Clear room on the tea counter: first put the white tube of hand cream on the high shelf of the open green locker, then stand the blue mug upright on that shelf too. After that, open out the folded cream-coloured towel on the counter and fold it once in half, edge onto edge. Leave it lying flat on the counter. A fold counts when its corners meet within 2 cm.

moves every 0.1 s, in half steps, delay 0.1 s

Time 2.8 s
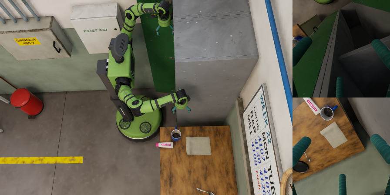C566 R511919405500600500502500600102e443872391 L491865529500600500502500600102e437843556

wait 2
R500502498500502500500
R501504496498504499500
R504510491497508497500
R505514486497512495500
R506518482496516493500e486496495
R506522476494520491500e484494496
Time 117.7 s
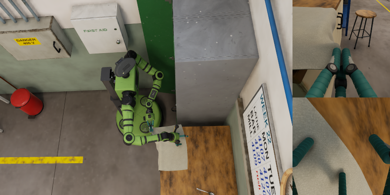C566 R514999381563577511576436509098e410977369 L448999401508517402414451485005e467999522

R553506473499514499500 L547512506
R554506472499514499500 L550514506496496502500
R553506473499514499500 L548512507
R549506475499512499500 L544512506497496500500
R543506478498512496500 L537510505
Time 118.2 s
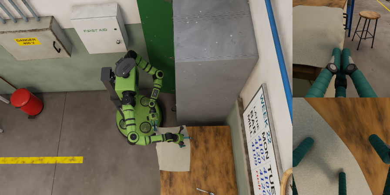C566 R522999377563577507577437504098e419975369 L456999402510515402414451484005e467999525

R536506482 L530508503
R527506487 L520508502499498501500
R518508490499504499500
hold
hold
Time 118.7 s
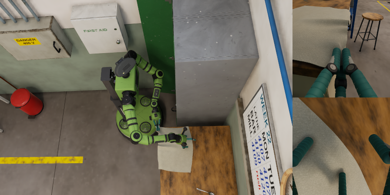C566 R528999374564577504577436500098e424974370 L462999403512513402414451483005e466999527

L501506499
hold
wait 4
R504484490497504497500
R499460477494508497500
R490444447494524497500
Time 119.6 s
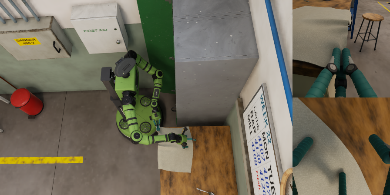C566 R528999374563577504577436500097e424974370 L462999403512513402415451483005e466999527

R474442417494540497500
R462454392496556499500
R456470378497566500500
R456482372499572499500
R456490372499574499500
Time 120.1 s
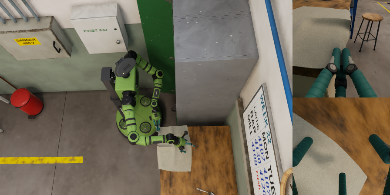C566 R524999359563576485574435483098e419974369 L462999403512513402415451483005e466999527

R453496375499574499500
R449500377500574500500
R443506380500574500500
R440510383499574501500
R445518393499572501500e530492503
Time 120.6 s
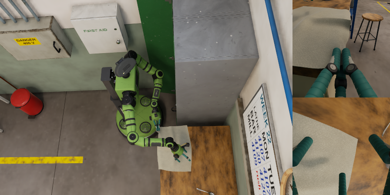C566 R515999335549576457557435450098e418974369 L462999403512513402415451483005e466999527

R455524405499566501500e541488506 Le499496499
R468538429499554501500
R480546451499540499500
R489546473
R495540487
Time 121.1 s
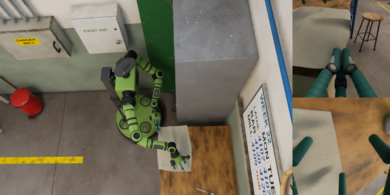C566 R506999318527576441533435431098e425973370 L462999403512513402415451483005e466999527

R500530494500504500500
R500522497
R501516499
R501514499
R508514494499496501500
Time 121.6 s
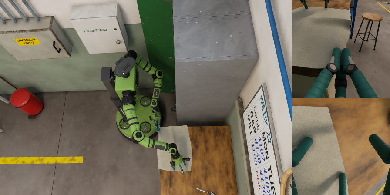C566 R506999317524576440529435430098e428974371 L462999403512513402415451483005e466999527

R515512487499494501500
R524512481499490501500
R529512478501488501500
R529510478501488501500
R528508479500488500500
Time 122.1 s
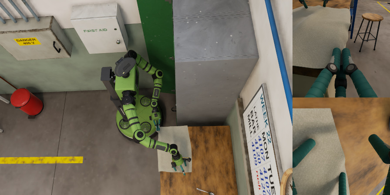C566 R508999315526576440532435431097e430974372 L462999403512513402415451483005e466999527

R521508484
R514504491 L501506499501500501520
R506486497500498497500
R500462500498500493493 L500504500501500501540
R490428505498500482500 L499500499501500501532
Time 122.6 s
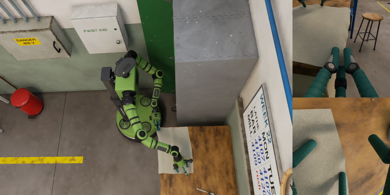C566 R512999313529576442535435433097e434974373 L462999403512513402415451483018e466999527

R478402515498500470482 L494498500
R462394525499498458500
R453404532501498449491e360524485
R447426535506498445500e358540495
R449446537509496447500 L500500500
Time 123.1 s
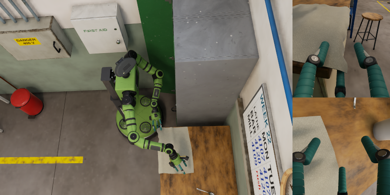C566 R508999316543569441522429433072e416974369 L461999403512514402415450483050e466999527

R456464532509496456497
R467480526509496467500
R479490516507496479500
R492496509
hold
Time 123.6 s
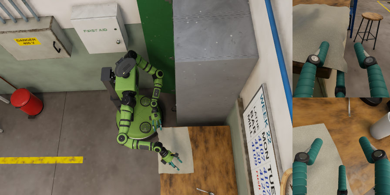C566 R499999321562557446503429430070e396981370 L461999403512514402415450483050e466999527

hold
R500500500
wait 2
R502502504501500499500
R505508513507498496500
R509518528517496488500
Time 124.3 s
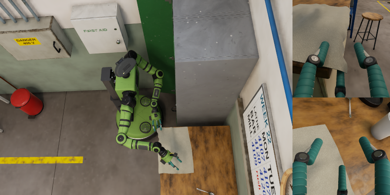C566 R499999322564556447502430429070e395982370 L461999403512514402415450483050e466999527

R515528545528492479500
R522534565540490472500
R523536580553490462500
R522534593564492456500e466510509
R517526599575496447500e462510511
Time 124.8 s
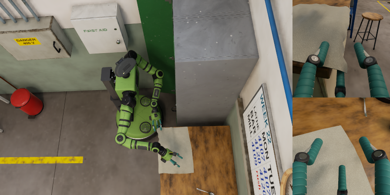C566 R502999330573556460498444417070e393983371 L461999403512514402415450483050e466999527

R511514599586502441500e458506512
R499500588594510435500e455510515
R489484570603518429500e452510518
R474474545606528426500e448506520
R458468512608540426500e450506521
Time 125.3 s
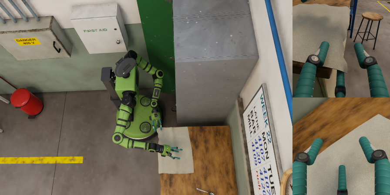C566 R504999348591538485484500401070e385985373 L461999403512514402415450483050e466999527

R440472482608550426500e448502523
R421480453604560428500e450504524
R400494428599568431500e453500524
R382510413590574437500e450502527
R365528407582578445500e454496525
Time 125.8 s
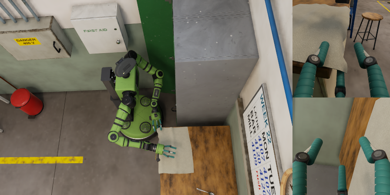C566 R492999345595505469475573436070e375986378 L461999403512514402415450483050e466999527

R355542412572578453500e458494524
R351552422561576459500e462494522
R355554434551570466500e469498521
R367552451542562473500e475496518
R387546465532552481500e478496515
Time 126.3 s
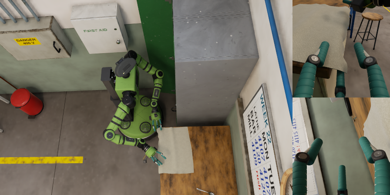C566 R466999329569503428485598490070e367985382 L461999403512514402415450483050e466999527

R412536477522540488500e485496510
R443524487513528493500e493498504
R467512494507516496500
hold
hold
